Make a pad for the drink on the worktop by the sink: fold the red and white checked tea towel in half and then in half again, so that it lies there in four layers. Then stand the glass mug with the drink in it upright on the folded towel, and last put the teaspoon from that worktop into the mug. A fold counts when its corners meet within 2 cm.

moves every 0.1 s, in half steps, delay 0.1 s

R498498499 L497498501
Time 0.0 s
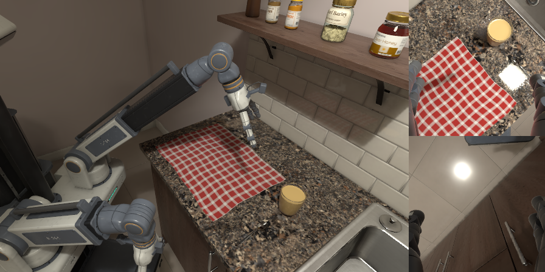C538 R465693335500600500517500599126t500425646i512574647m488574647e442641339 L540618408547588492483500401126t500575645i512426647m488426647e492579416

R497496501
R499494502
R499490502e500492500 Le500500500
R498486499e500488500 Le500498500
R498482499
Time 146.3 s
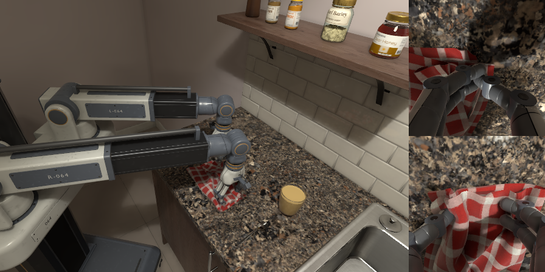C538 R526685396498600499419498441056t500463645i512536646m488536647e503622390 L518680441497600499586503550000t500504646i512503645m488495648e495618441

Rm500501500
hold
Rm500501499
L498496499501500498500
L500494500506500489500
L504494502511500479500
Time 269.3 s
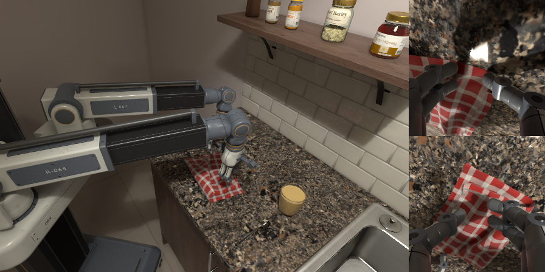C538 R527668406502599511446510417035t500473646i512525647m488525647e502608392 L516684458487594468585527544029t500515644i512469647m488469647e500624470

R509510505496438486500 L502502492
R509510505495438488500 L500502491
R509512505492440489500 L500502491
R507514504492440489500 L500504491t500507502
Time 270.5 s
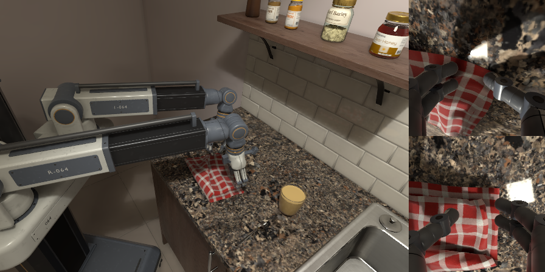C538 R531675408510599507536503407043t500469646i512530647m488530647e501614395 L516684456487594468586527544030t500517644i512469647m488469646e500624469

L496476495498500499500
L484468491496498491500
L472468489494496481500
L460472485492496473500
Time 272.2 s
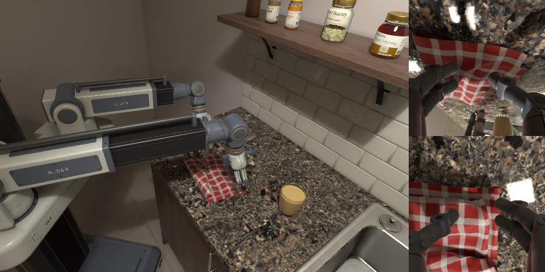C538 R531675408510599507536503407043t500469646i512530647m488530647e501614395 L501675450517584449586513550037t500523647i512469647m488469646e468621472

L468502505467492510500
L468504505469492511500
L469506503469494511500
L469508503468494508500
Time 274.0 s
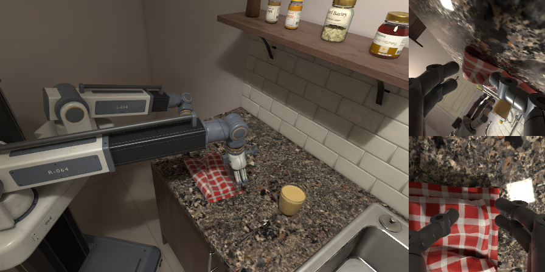C538 R531675408510599507536503407043t500469646i512530647m488530647e501614395 L486679451515549414574552542037t500524646i512472648m488468646e458642490

Li500505500
Lt500499500i500505500
Li500506500
Li500506500
Li500506500
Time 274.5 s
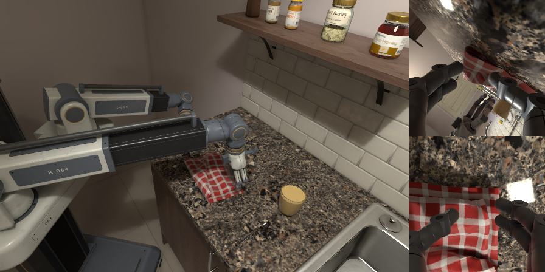C538 R531675408510599507536503407043t500469646i512530647m488530647e501614395 L486679451515549414574552542033t500523646i512478648m488468646e458642490

Li500506499
Li500506499
Li500506499
R497496501t500505500i500495500m500496500 L500494500503500499500i500505499
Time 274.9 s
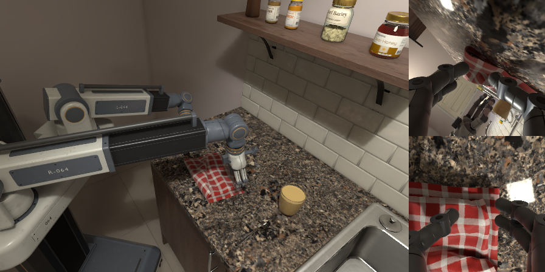C538 R531675408510599507536503407043t500469646i512530647m488530647e501614395 L486679451515549414574552542030t500523646i512484647m488468646e458642490

R497496510504500500500t500512500i500487500m500488500 L504480505509500496500
R497494521509498500500t500512500m500488500 L514466508520498493500
R498494533513498500500t500511500i500488500m500488500 L527460508526498489500
R498494542516500500500t500504499i500497499m500497499 L540462506530498487500
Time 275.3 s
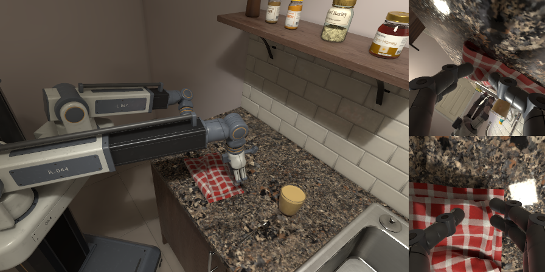C538 R531674411510599511537507407023t500480646i512519647m488520647e501613396 L489675453518556419576544548028t500523646i512488647m488468646e459633488

R497498544516500500500t500503500i500496500m500497500 L552472505533498486500
R497500544516500500500t500503499i500497499m500498499 L558484502532498488500
R497502544514500499500t500507498i500494499m500494499 L564494500530498487500
R498502545514498499500t500501500i500499500m500499500 L564498499530496487500
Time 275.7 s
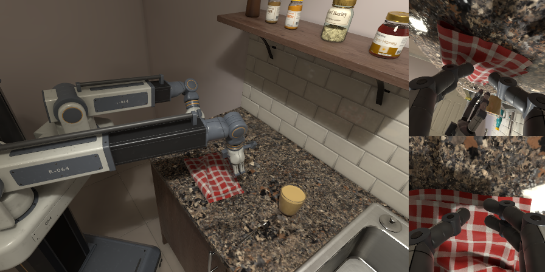C538 R531674421510597522536518409013t500484645i512514647m488516646e501615399 L501671455524572435579525556028t500523646i512488647m488467646e466624481

R497504544515498501500t500504499i500496499m500497499 L560504499529496488500
R498506542515500501500t500498502i500502501m500501501 L552508501529498488500
R497508539514500499500t500498501 L541514504530498487500
R495510538514498499500 L531520506530498487500
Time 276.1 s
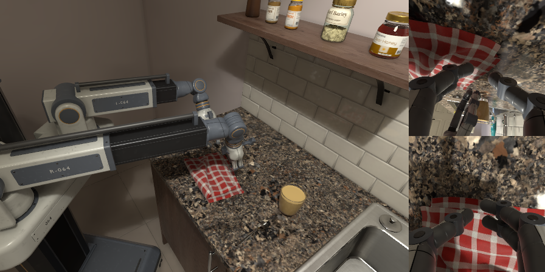C538 R530676431509594532537527411009t500487645i512512646m488514646e501618402 L514673455532582452579505561028t500523646i512488647m488467646e472621474

R495510534513498500500i500501500 L521524507527496488500
R498510529513500500500 L515524506526496489500
R498506517 L507514504517498493500
hold
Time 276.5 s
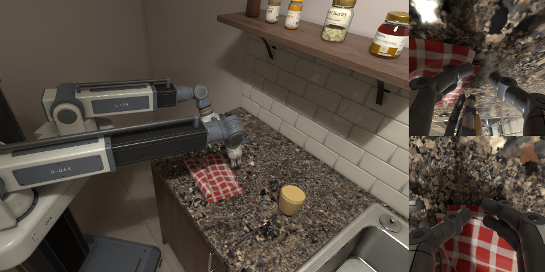C538 R530679438509591541537535414012t500485646i512514647m488514647e501622404 L519679457539587469578487561028t500523646i512488647m488467646e471623467

R498496499
hold
hold
hold
R498510499 L499510497
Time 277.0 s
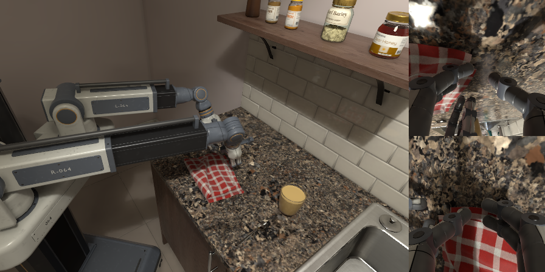C538 R530679439509591541538536414012t500485646i512514647m488514647e501621404 L519679458539587470578486561028t500523646i512488647m488467646e471623467

R498522499 L501522494
R498522499 L500522496
R498516499 L499516497
L498506499
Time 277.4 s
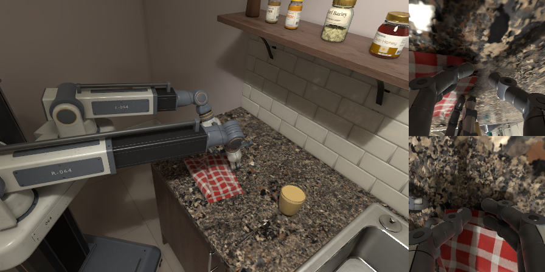C538 R530683439509591541538536414012t500485646i512514647m488514647e502626404 L519684457540587470578486561028t500523646i512489646m488467646e472627467

R498500499
L498500499
Li500499501
hold
R498500499 L504500500
R498502499 L508502502
L511502501i500498502
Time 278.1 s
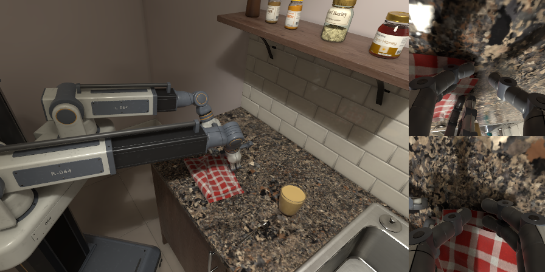C538 R530684438509591541538535414011t500485646i512514647m488513646e502626404 L520684457539587470578486561027t500523646i512489646m488467646e473627467

Rm500502501 L511502501
L513502500
Rm500503501 L513502500i500497501
L513502498
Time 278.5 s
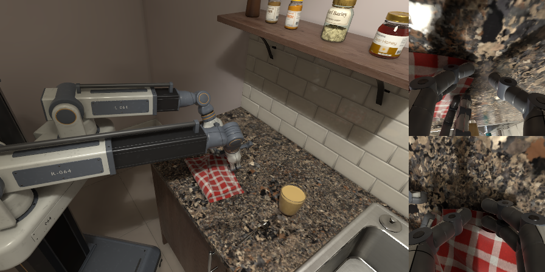C538 R530684438509591541538535414011t500485646i512514647m488512646e502626404 L522684458539587470578486561027t500523646i512489647m488467646e475627468

Rm500504502 L512502495i500496501
L510502490
L507502488i500495502
Rm500505502 L505500487
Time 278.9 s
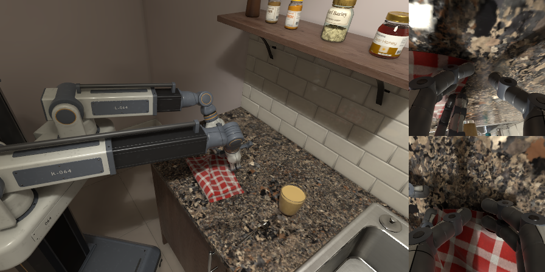C538 R530684438509591541538535414011t500485646i512514647m488513646e502626404 L524684456539587470578486561027t500523646i512489646m488467646e477627467

L502500488i500495502
L502500492
L500500496i500496502
Rm500506502
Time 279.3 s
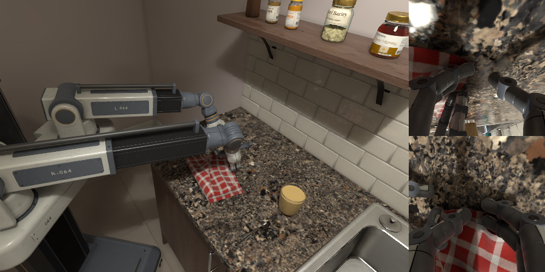C538 R530684438509591541538535414011t500485646i512514647m488513646e502626404 L525684455539587470578486561027t500523646i512489646m488467646e477627466

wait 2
R500492500m500506502
R498480499
R496470498
R496464495m500498499
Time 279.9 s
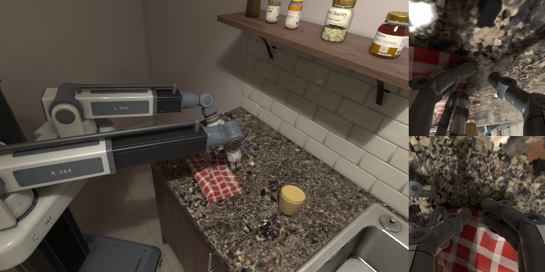C538 R530681438509591541537535414014t500485646i512514647m488518648e501623404 L525684455539587470578486561027t500523646i512489646m488467646e477627466

R497464494m500496499
R497468494
R496480495
hold
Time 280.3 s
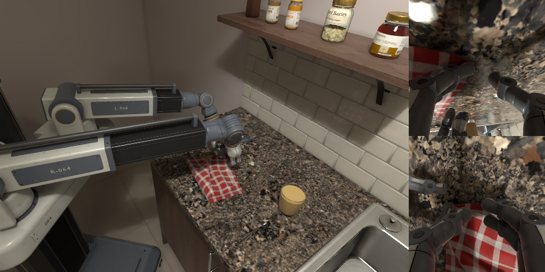C538 R529675438509591541538535414012t500485646i512514647m488515647e501618403 L525684455539587470578486561027t500523646i512489646m488467646e477627466

hold
hold
R494498494498500504500 L496502503
R488498489496498507500 L493502508
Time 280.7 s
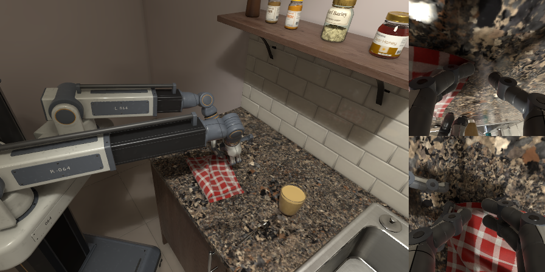C538 R529675437508591541537535414012t500485646i512514647m488514647e501618403 L525684455540587470578486561027t500523646i512489646m488467646e477627466

R487496486496498507500 L490502510
R487498486496498507500 L486502508
R490498490497500505500 L484502505
R490498493497500505500 L483500502i500495502
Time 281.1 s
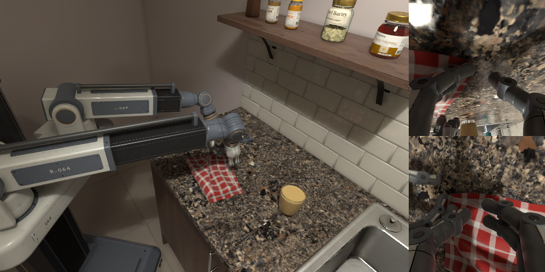C538 R526675434503592539536535414012t500485646i512514647m488514647e501617402 L523684457540587470578486561027t500523646i512490646m488467646e475627467

R492498493 L482500499i500494502
R494498494496498503500 L483500498i500493502
L484500496i500492503
R496496498 L482500495
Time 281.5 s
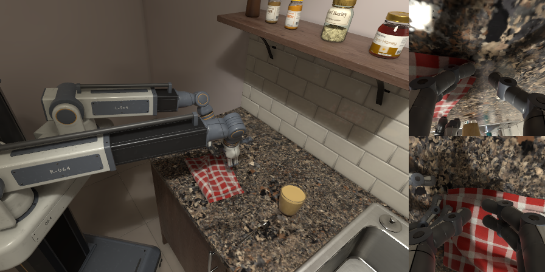C538 R525675433501593537536534413012t500485646i512514647m488514647e502617402 L520684457540587470578486561027t500523646i512490646m488467646e472627467

R495498497499500502500 L482502495
R496498495 L483502493
R496498495499500502500 L483502493
L483502493
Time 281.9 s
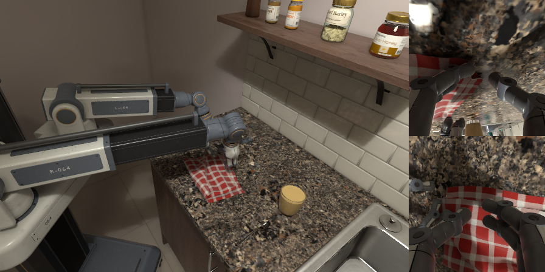C538 R525675433500593536536534413012t500485646i512514647m488514647e502617401 L517684456540587470578485561027t500523646i512490646m488467646e469627466

R496496498
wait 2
R498498499
R496498500
R482500499501500498500
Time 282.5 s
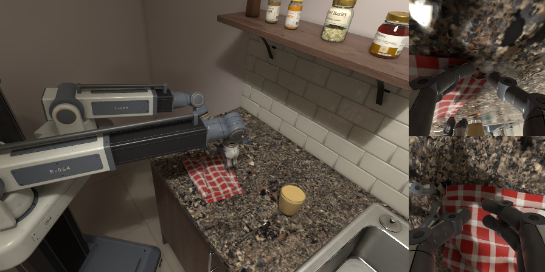C538 R524675432499593536536534413012t500485646i512514647m488514647e501617401 L516684455540587470578485561027t500523646i512490646m488467646e468627465

R468504501506500494500
R456506501507502492500
R453506502506502489500
R456506501506502489500
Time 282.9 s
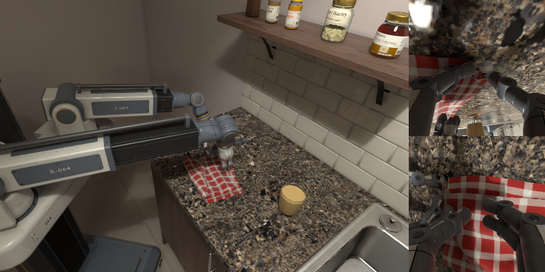C538 R518676433504592539537535414012t500485646i512514647m488514647e490619399 L516684455540587470578486561027t500523646i512490646m488467646e468627465

R462508500507502492500
R473512499
R485516499501500498500
R494516499
